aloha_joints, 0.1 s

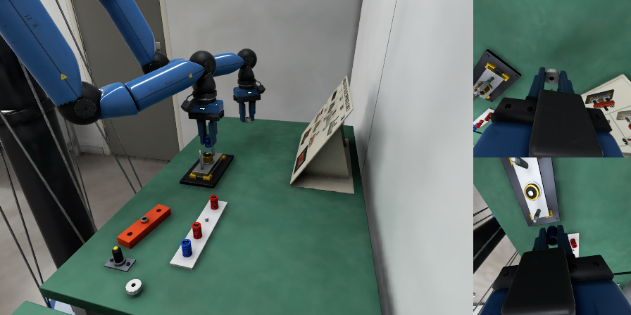R joints -39 10 94 0 -105 -38, 403 48 150, 0 0 -100, 98 -22 0, 22. L joints 15 15 82 0 -97 100, 512 336 117, 0 0 -100, 90 43 0, 29. Torso joints 815. Base. Camera 556 -762 512, -7 88 -46, 100 7 -3
[0.270, 0.257, 1.439, -0.003, -1.696, 1.748, 0.31, -0.686, 0.179, 1.647, -0.002, -1.831, -0.666, 0.23, 0.815, 0.000, 0.000, 0.000]

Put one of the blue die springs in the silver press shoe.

[0.286, 0.259, 1.451, -0.003, -1.709, 1.881, 0.00, -0.750, 0.238, 1.583, 0.002, -1.824, -0.601, 0.00, 0.815, 0.000, 0.000, 0.000]
